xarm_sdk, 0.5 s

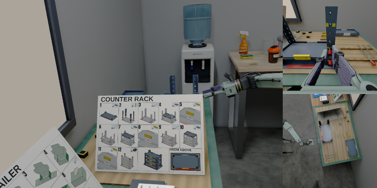R 930 -122 137, 96 0 -29, 0 -100 0, 13. Base. Camera 990 1215 627, 20 -92 -33, -98 -19 -7
arm.set_servo_cartesian([929.7, -121.6, 137.0, -180.0, -73.0, 0.1])
arm.set_gripper_position(89)
base.move(0.0, 0.0, 0.0)

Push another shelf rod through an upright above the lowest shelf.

arm.set_servo_cartesian([936.4, -121.7, 136.9, -180.0, -73.1, 0.1])
arm.set_gripper_position(0)
